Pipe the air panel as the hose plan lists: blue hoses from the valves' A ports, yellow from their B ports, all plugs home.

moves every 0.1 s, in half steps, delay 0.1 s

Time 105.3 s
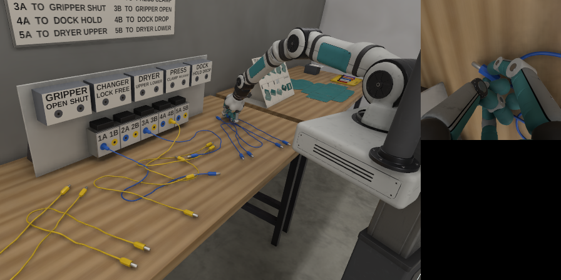C526 R537640615479587545476540412030t500529599i509493645m516522608r490507646l514505619e584528509

R495426488503498497500
R487428478504496495500
R490452484
hold
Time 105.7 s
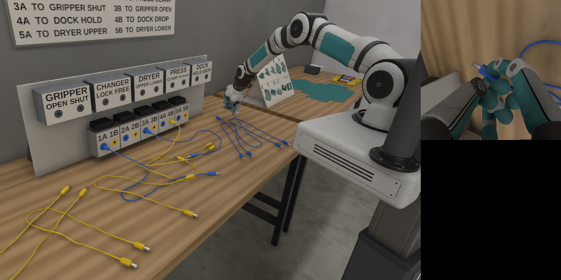C526 R534627612480586547478543412030t500528599i509493645m516522608r490507646l514505618e583515505

hold
hold
hold
hold
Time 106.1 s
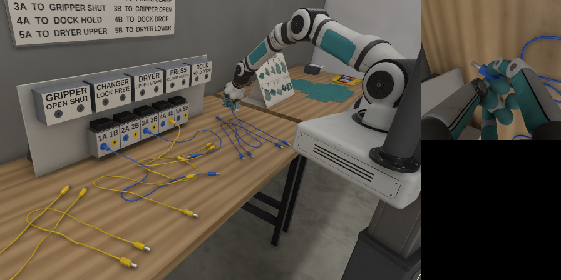C526 R535626612480586547478543412030t500529598i509493645m516522608r490507646l514505619e583516505

hold
R481486470501494496500
R457478440502488491500
R442482417502484489500
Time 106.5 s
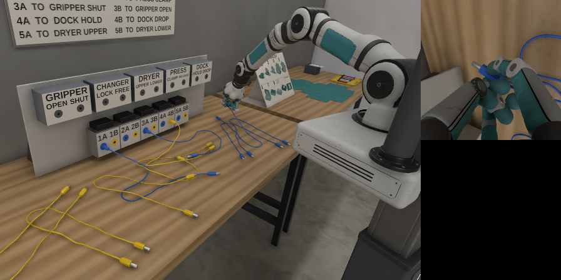C526 R530624606481586547484544412030t500529599i509493645m516522608r490507646l514505618e580510502

R437494407502482489500
R434498404503480490500
R433500406502478491500
R434498404504478493500
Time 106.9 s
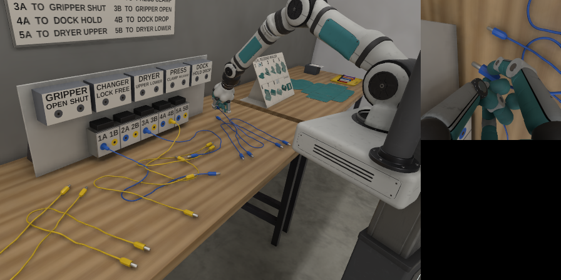C526 R515624585481587546501547412030t500529598i509493645m516522608r490507646l514505619e572502493

R436498406504478493500
R436500406502476494500
R433502409503476497500
R429510423504476501500
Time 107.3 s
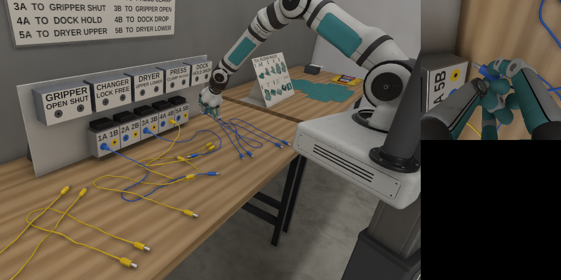C526 R502624567477586545517549414030t500529599i509493645m516522608r490507646l514505619e565497484

R425520446506480502500
R436528479503488503500
R457526508
R481514513
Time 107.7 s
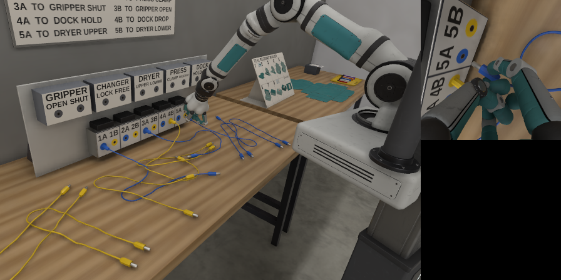C526 R486629558471585544526552418030t500529598i509493645m516522608r490507646l514505619e558505482

hold
hold
hold
hold
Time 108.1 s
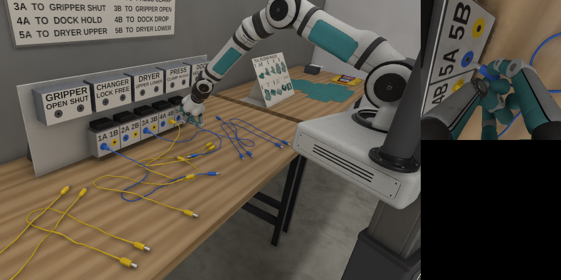C526 R485630559471585544526552418030t500529599i509493645m516522608r490507646l514505619e558506483

hold
hold
R504498501
hold
hold
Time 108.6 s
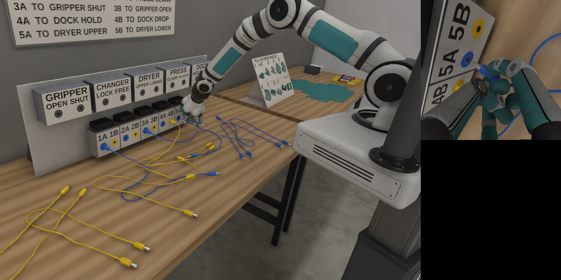C526 R485630560471585544526552418030t500529598i509493645m516522608r490507646l514505619e558506483

hold
R499496504498498496500
R495496506495496493500
R495498506495498493500
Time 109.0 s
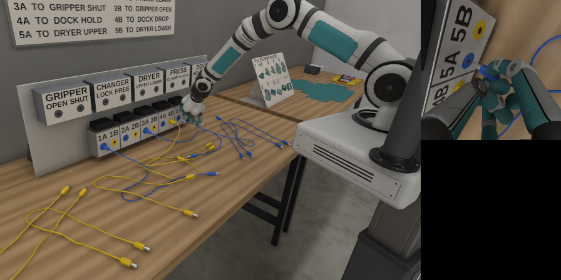C526 R484630561472586543529550418030t500529599i509493645m516522608r490507646l514505619e558507483

R495498506497498495500
R493496505
R493496505
R497498503
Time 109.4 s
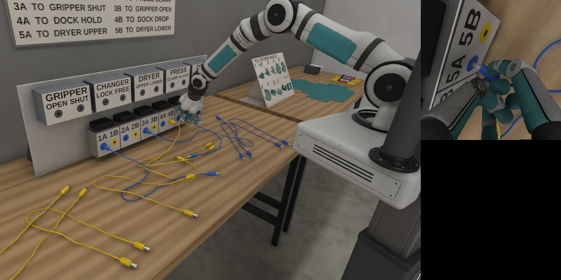C526 R482630562474588541531547418030t500529599i510493645m516522608r490507646l514505619e557509484

hold
hold
hold
hold
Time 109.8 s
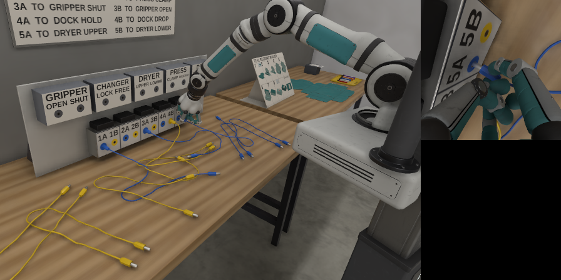C526 R482630562474588541531547417030t500529599i510494646m516522608r490508646l514505619e557510484

R504496498
R507496495
R507498495
R504500495
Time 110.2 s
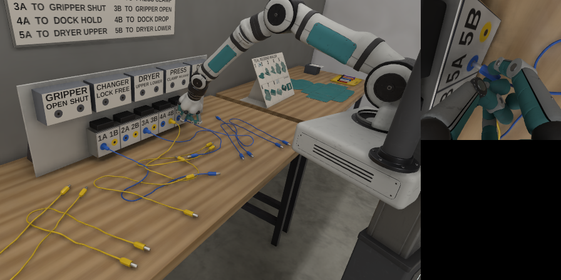C526 R483630561474587541531548418030t500528599i510493645m516522608r490507646l514505618e557509484

R501500498
R499498502
R497498503
R499498502
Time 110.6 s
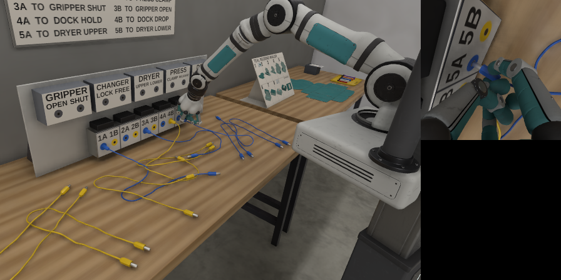C526 R482630562474588541531548418030t500529599i510493645m516522608r490507646l514505619e557510484

hold
R502496501
hold
hold
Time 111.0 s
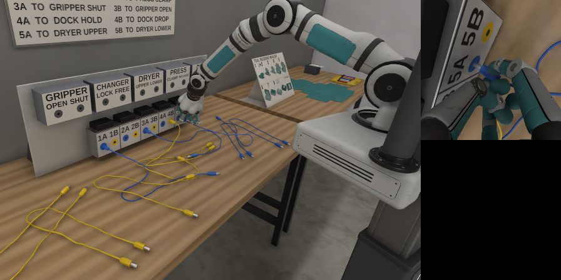C526 R482630562474588541531548418030t500528599i510493645m516522608r490507646l514505618e557510484

hold
Ri484509488r513488488
Ri482509487r514487488
hold
hold
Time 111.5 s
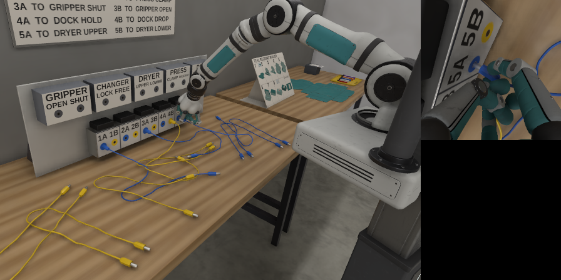C526 R482630562474588541531548418030t500529599i509493645m516522608r490507646l514505619e557510484

Ri483510487
hold
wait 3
R492494506500506500500
R482494511500510500500
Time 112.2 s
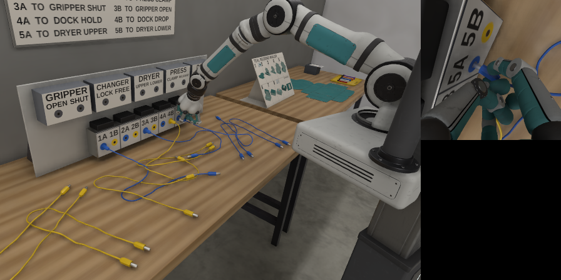C526 R481630562475588541529547417030t500529598i509493645m516522608r490508646l514505619e556511484

R484494510
R491496508500502503500
hold
hold
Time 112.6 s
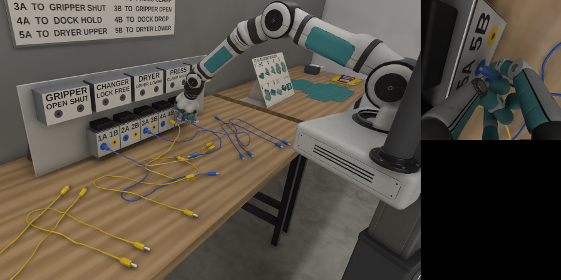C526 R480630564476588542526547416030t500529599i510495645m516522608r492510646l514505619e556513484

R503498500
R505500497500500500500
R505500497
hold
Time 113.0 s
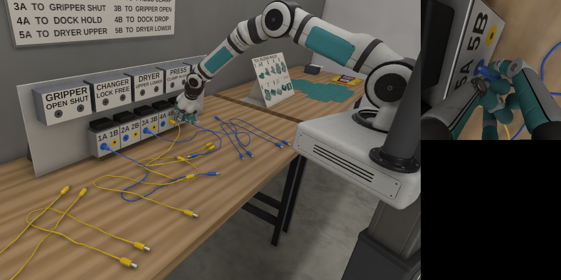C526 R480630563476588542526547416030t500529599i509494645m516522608r490508646l514505619e556512484

hold
Ri499501497r502500497
Ri509497500r494508500
Ri510497500
Ri510497500r494508500
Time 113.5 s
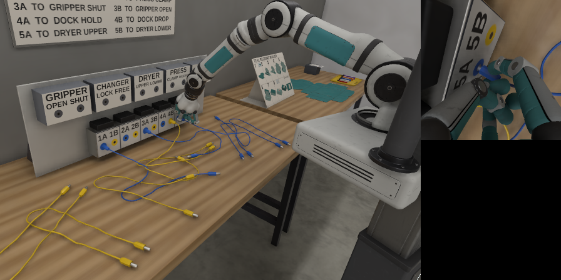C526 R480630563476588542526547416032t500529599i513492644m516522608r488511645l514505619e556512484

Ri508499501r498505501
Ri503502502r502502501
Ri500503502r503500501
Rr503499500
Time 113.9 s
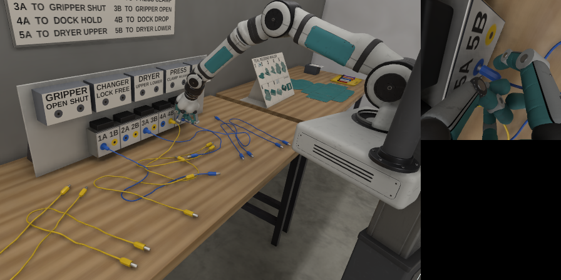C526 R480630563476588542526547416037t500529599i522491646m516522608r485518646l514505618e556512484

Rr502499500
Ri499501500
hold
hold
R512500495503498503500
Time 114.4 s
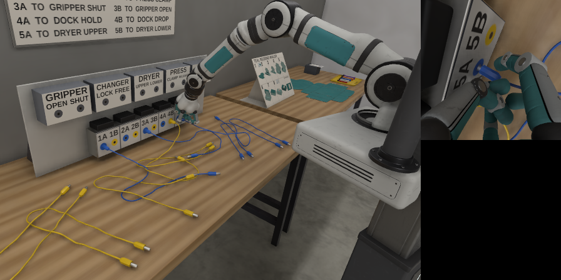C526 R480630563476588542526547416035t500529599i520493646m516522608r488517647l514505619e556512484

R522500490506496505500
R525500487505496507500
R520500486505498507500
R513502490
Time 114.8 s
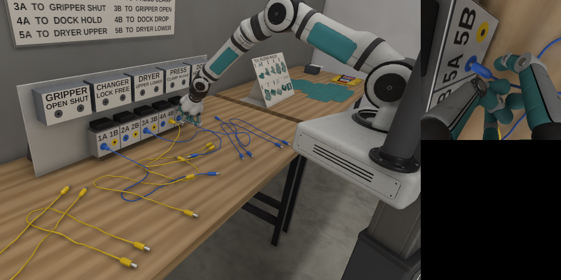C526 R484631561472585544526551418035t500529599i520494646m516522608r488517647l514505619e558507483

hold
hold
Ri490503500r506492500
Ri487504497r508489496
Ri486505495r509488495
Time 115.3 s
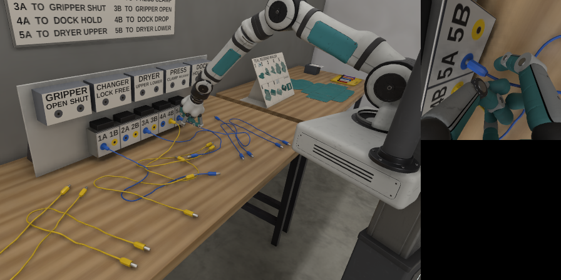C526 R484631560471585545526552419033t500529599i516495647m516522608r490514647l514505619e558507483

Ri484505492r510487492
hold
hold
hold
hold
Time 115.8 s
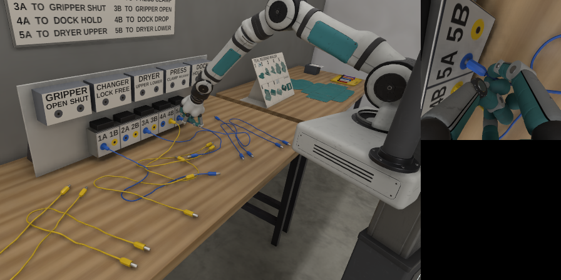C526 R485631560471585545526552418027t500529598i508496645m516522608r494506645l514505619e558507483

hold
R495496503
R488496508
R485494511
R481492513i489503493
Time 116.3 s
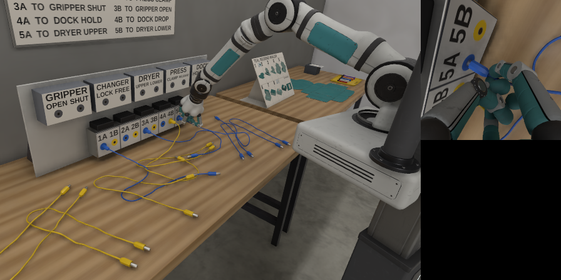C526 R483631561472585544526551418028t500529599i509499645m516522608r496509645l514505618e557509483

R478492513r508485489
R478492513i479500486r507481486
R480490514
R483488514
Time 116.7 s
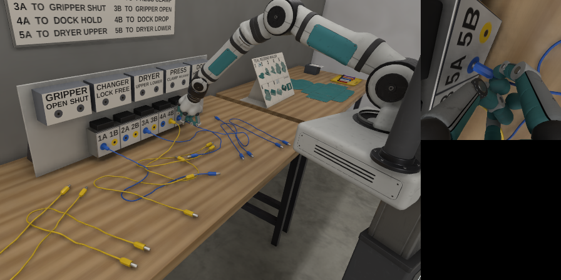C526 R481630562473585544526551418029t500529598i511501645m516522608r498511645l514505619e556511484

R487492512
R487490512502498504500r507480487
R488492511
R489494509
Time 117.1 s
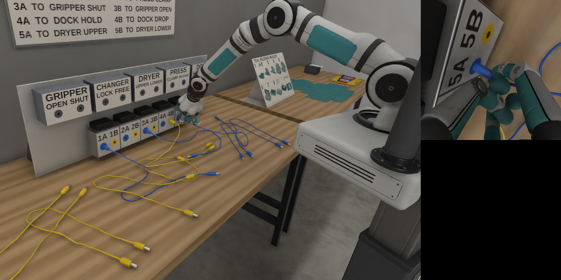C526 R481631563472586544527550418029t500529599i511501644m516522608r498511644l514505619e556511484

R495494503
R504494498
R507496495
R508496494
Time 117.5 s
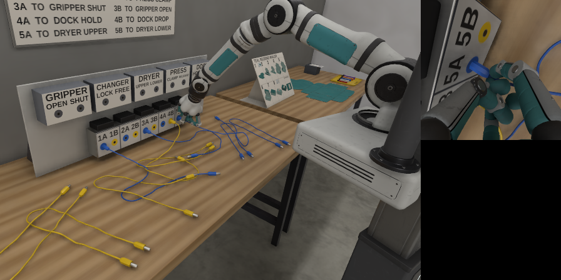C526 R483631562472585544526551418027t500529599i508497644m516522608r495506644l514505619e557509484

hold
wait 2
Ri496503498r505497498
Ri509500503r497509503
hold
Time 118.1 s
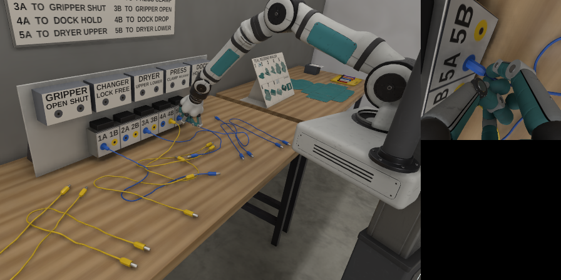C526 R483631561471585544526551418027t500529599i507496644m516522608r494505644l514505619e557508483

hold
R504498498
hold
hold
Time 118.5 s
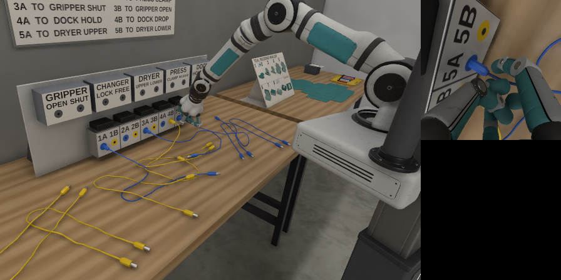C526 R483631561471585544526552418032t500529598i515495646m516522608r490513646l514505619e557508483

hold
hold
R520482486
R536468467500502500500
R542460441494514500500
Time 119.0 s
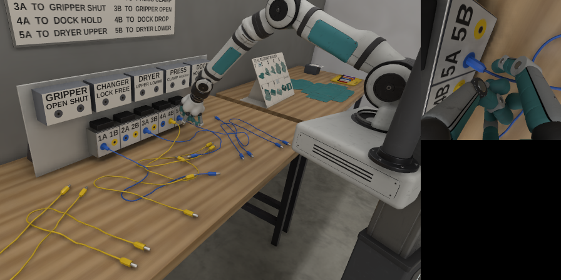C526 R487627558471585545526552418032t500529599i515495647m516522608r490513646l514505619e559502482

R539462418487528500500
R522472398482542500500
R506488389482552500500
R495498385483560501500
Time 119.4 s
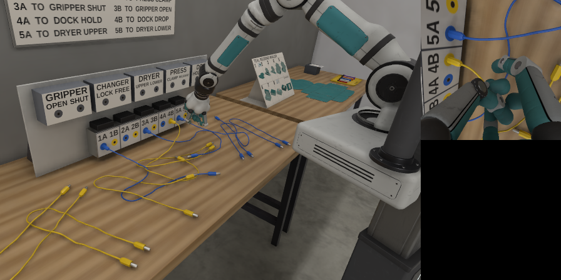C526 R492622537483589542500542409032t500529598i515495647m516522608r490513646l514505619e559491471

R491500384485566503500
R490498386487570502500
R491500384492572501500
R491500384494574500500
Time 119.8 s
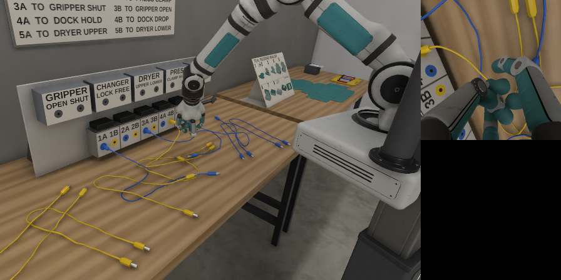C526 R490622512502592538453534419032t500529599i515495647m516522608r490513646l514505619e553489459

R489500383500576500500
R489500383503576500500
R489500383506572500500
R491500384508566499500
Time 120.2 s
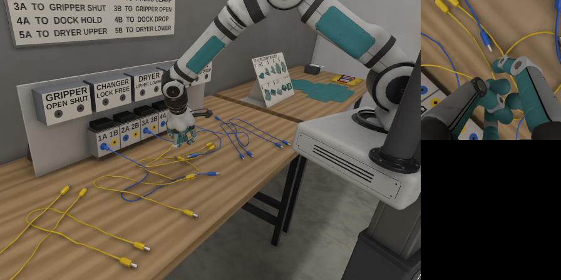C526 R488622487521592534417535457032t500529599i515495647m516522608r490513646l514505619e546493447

R491502387510558498500
R492516393512554495500
R493532407512548495500
R497544442508532497500
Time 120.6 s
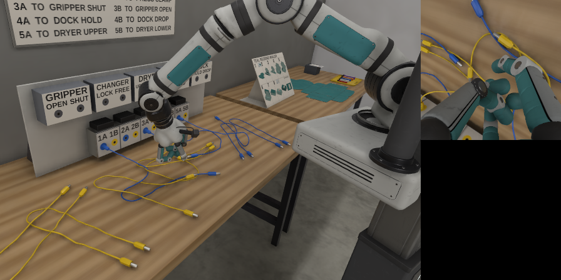C526 R486626464537588531408540498032t500529599i515495647m516522608r490513646l514505619e539502437

R501546474504518498500
R504528493
R503508500500502500500
R503498500
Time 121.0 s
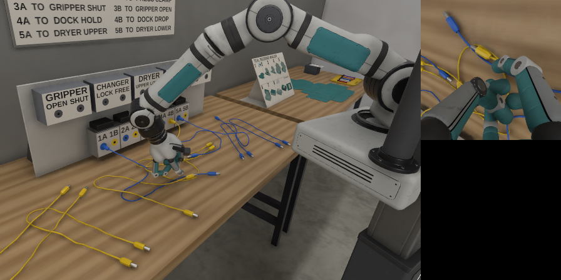C526 R486632461541586529409541507032t500529599i515495647m516522608r490513646l514505618e536509436

hold
hold
hold
R516506509500504500500
R530514515500508500500
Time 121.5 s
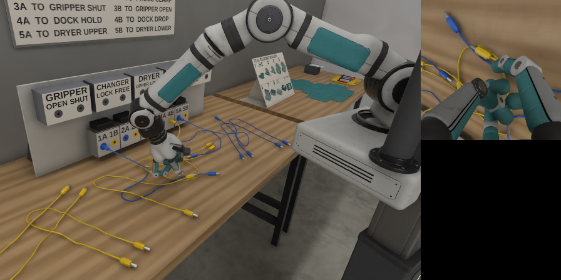C526 R487633461541586529409541508032t500529599i515495647m516522608r490513646l514505619e536509436

R535518517500508500500
R534520516500508503500
R526522512
R518520507500502500500
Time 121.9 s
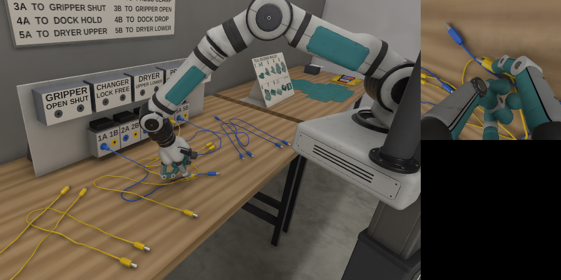C526 R494638465542587527409540512032t500529599i515495647m516522608r490513646l514505618e537509439

R510520503
R506518502
R504510501
Rr501500500
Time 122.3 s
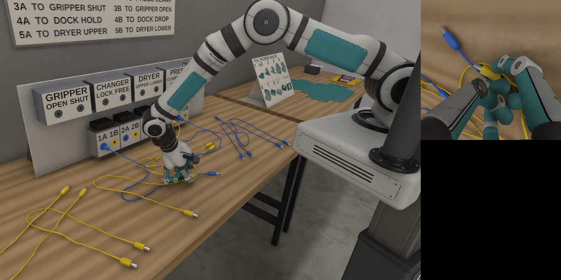C526 R495642466543587527409541513032t500529598i515495647m516522608r490513646l514505619e536511440

R503498500
Rr502500501
hold
R503496500500498500500r502501501
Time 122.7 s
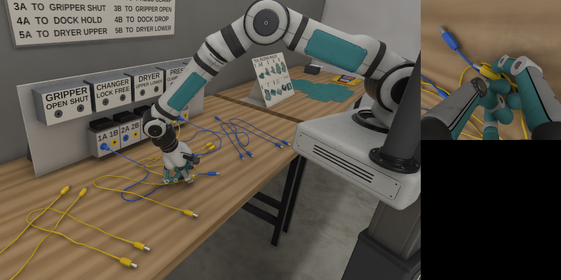C526 R495642466542587527409541513032t500529599i515495647m516522608r491513647l514505618e536511440

R506492502500492500500r502501500
R506492505500488500500r501500499
R506498505500486500500r500499498
R507504504500490500500r499499499
